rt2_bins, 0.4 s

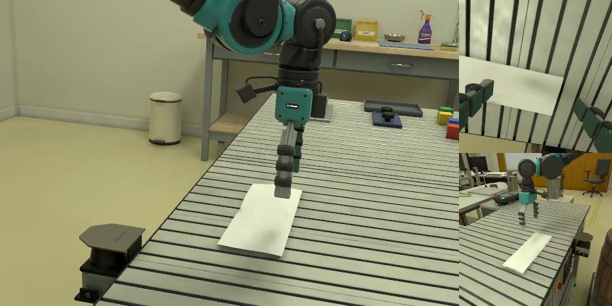R 760 347 902, 0 0 -100, -1 -100 0, 116. Camera 831 -474 1201, -19 94 -30, 97 22 6

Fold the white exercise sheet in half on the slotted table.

0 118 128 176 128 128 128 0
